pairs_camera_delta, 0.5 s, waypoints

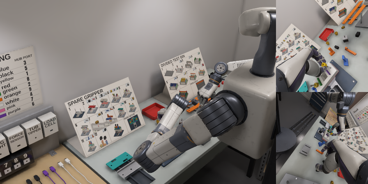R 373 85 1646, 0 87 50, -78 31 -55, 30, tips 15 15 124, 15 78 126, 7 43 75, -10 40 66, -21 39 59. L 156 173 1561, 0 87 49, 41 45 -79, 8, tips 15 -35 124, 24 -59 125, 6 -57 126, -10 -43 56, -22 -41 51. Base. Camera 1059, 0 -87 -50

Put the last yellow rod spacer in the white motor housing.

R: position x=+0 y=+1 z=-1 rotation rx=+0.0 ry=-0.5 rz=-0.1 grip=+1 thumb thumb_x=+0 thumb_y=+0 thumb_z=+0 index index_x=+0 index_y=+1 index_z=+0 middle middle_x=+0 middle_y=+0 middle_z=+0 ring ring_x=+0 ring_y=+0 ring_z=+0 little little_x=+1 little_y=+0 little_z=-1 | L: position x=+0 y=+8 z=+2 rotation rx=+0.0 ry=+0.3 rz=+0.2 grip=-8 thumb thumb_x=+0 thumb_y=-12 thumb_z=-4 index index_x=-1 index_y=+6 index_z=-2 middle middle_x=+1 middle_y=+6 middle_z=-2 ring ring_x=+0 ring_y=+0 ring_z=+0 little little_x=+1 little_y=+1 little_z=+1 | base forward=+0 left=+0 turn_left=+0.0
